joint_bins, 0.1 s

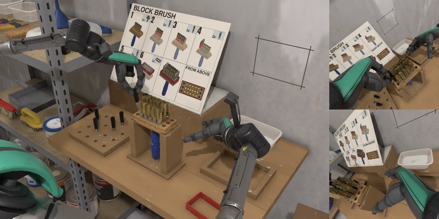R joints 57 47 -44 76 -71 55 -158, 615 -166 147, -19 86 -47, 98 13 -17, 96, tips 15 -12 123, 21 106 124, 4 106 125, -12 107 122, -28 104 102. L joints 95 37 -75 105 59 -72 57, 566 24 240, 9 -16 -98, -96 23 -12, 5, tips 15 -36 124, 24 -55 126, 6 -57 125, -10 -43 56, -22 -42 51. Torso joints 230. Base. Camera -27 -575 692, 66 54 -53, 63 -78 -1

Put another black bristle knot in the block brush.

128 128 128 128 128 128 128 255 128 128 128 128 128 128 128 128 128 128 128 128 128 128 128 127 127 128 128 127 128 129 0 128 128 128 128 128 128 128 128 128 128 128 128 128 128 128 128 128 128 128
